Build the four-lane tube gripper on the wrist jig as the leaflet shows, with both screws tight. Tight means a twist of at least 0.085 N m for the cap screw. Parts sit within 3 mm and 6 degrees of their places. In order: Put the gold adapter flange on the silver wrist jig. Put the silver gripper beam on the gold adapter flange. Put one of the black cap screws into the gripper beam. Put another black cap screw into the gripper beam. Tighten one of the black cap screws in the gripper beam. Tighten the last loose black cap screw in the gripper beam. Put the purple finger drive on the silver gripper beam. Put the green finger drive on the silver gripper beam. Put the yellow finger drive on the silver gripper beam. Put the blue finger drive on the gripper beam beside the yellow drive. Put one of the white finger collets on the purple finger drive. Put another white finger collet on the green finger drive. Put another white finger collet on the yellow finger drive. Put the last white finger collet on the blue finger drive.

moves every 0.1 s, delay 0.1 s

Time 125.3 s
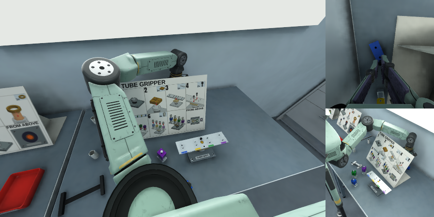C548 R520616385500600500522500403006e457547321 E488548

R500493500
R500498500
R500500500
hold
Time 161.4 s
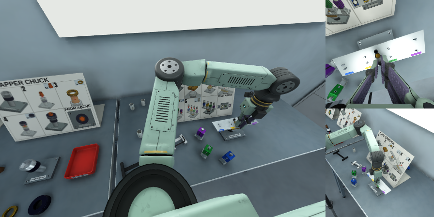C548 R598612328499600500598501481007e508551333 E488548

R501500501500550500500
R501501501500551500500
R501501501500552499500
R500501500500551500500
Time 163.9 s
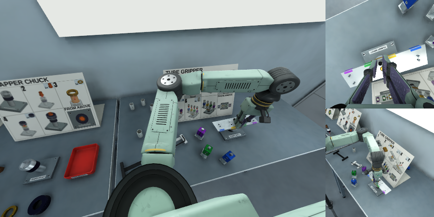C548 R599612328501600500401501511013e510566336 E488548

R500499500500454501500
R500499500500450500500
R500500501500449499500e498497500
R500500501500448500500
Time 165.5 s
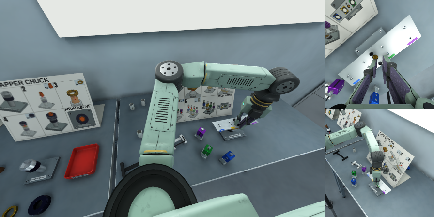C548 R598612328500600500597500474014e508552334 E488548

R500500499500448500500e500491497
R500500499500450500500
R499500500500460500500
R500500500500480500500
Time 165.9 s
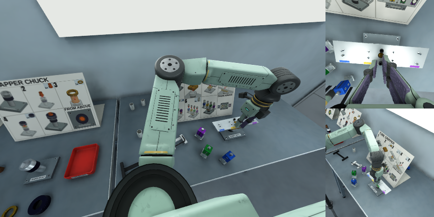C548 R598612327500600500593500538014e508549333 E488548

R500500500
hold
hold
R500500500500501500493
hold
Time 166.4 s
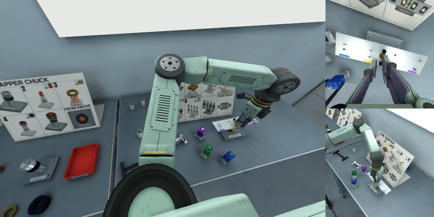C548 R598612327500600500588500547014e508547332 E488548

R500500500500500500500
hold
hold
R500500500500500500497
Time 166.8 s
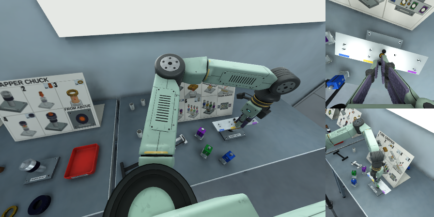C548 R598612327500600500588500547007e508547332 E488548

hold
hold
hold
hold
R500500500500521500500
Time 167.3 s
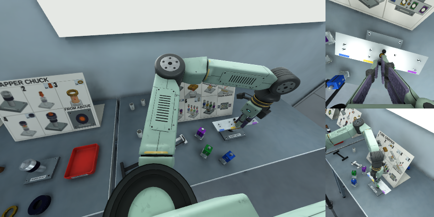C548 R598612327500600500588500547006e508547332 E488548

R500500501500542500500
R500500501500550500500
R500500501500550500500
R500499501500550500500
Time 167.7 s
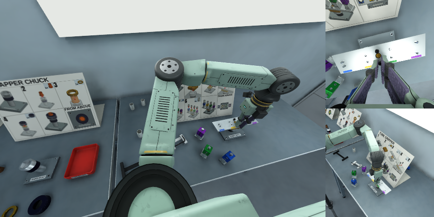C548 R598612328500600500600500491006e508551333 E488548

R500499501500551500500
R500499501500550500500
R500499501500552500500
R501499501500552500500
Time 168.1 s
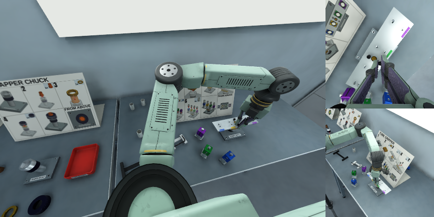C548 R598612328500600500567500426006e508555334 E488548

R501500500500551500500
R500500500500551500500e502512503
R500500500500552500500
R501500500500552500500
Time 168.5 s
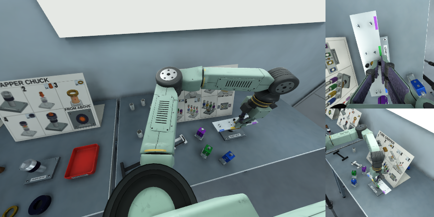C548 R598613328500600500488500401006e509561336 E488548

R501500500500550500500
R501500500500550500500
R500500500500551500500
R500499499500551500500
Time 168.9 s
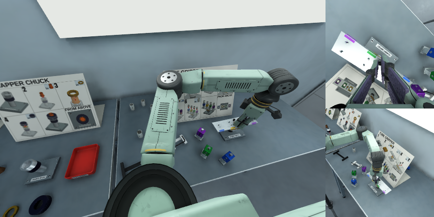C548 R599613328500600500431500428006e509563336 E488548

R500499499500552500500
R500499499500551500500
R500499499500548500500e502508501
R500499500500530500500
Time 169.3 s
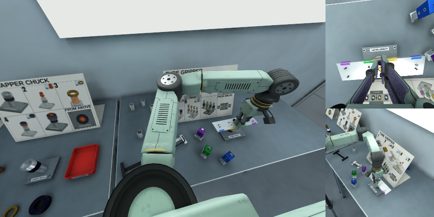C548 R598613328500600500400500502006e510567336 E488548

hold
hold
hold
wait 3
R500498500
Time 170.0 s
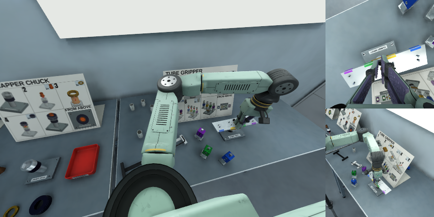C548 R599613328500600500401500512006e510568336 E488548

hold
hold
hold
R500499500500500500507
hold
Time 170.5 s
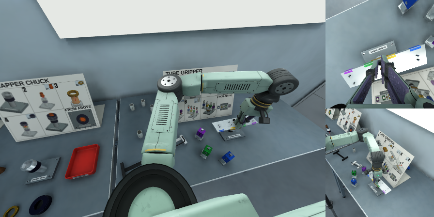C548 R598613328500600500401500512006e510567336 E488548

hold
hold
R500500500500489500500
R500500500500469500500
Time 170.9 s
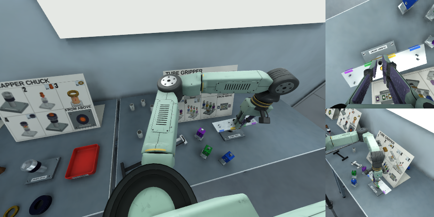C548 R599613328500600500401500510013e510567336 E488548

R500500500500455500500
R500500500500449500500
R499500501500449500500
R499500501500449500500
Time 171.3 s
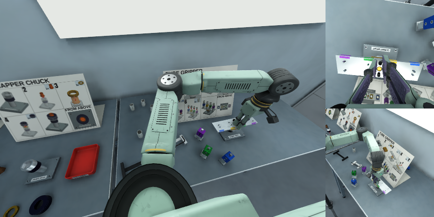C548 R599613328500600500410500457013e510565336 E488548

R500500501500450500500
R500500501500449500500
R499500500500448500500e499495499
R499500500500449500500
